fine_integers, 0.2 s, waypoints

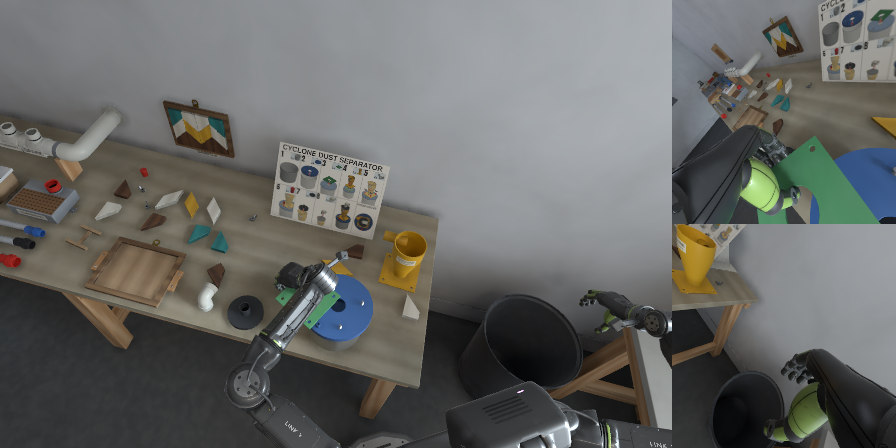R 276 -582 248, 3 -1 -100, 99 -16 3, 67, tips 15 6 125, 21 88 126, 4 88 125, -12 89 122, -28 91 109. L 590 232 231, 0 0 -100, -85 -52 0, 39, tips 15 -18 124, 21 -72 125, 4 -73 125, -12 -72 122, -28 -70 110. Base. Camera 21 362 1314, 56 -23 -80, -28 -96 7
27647,-58202,24821,23722,20256,232,6743,1493,565,12478,2089,8813,12567,401,8802,12517,-1241,8915,12170,-2761,9052,10862,58995,23216,23084,27403,-15360,80,3946,1470,-1831,12433,2064,-7249,12532,403,-7305,12515,-1222,-7215,12199,-2752,-6999,10957,0,0,0

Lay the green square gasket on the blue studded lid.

27627,-58241,24800,23725,20255,240,6742,1542,542,12493,2085,8785,12566,403,8821,12520,-1248,8933,12170,-2751,9119,10844,58677,21069,22147,27357,-15432,62,2414,1510,-3476,12131,2112,-6266,12368,435,-7036,12475,-1191,-6923,12125,-2743,-6983,10956,-4,-6,1
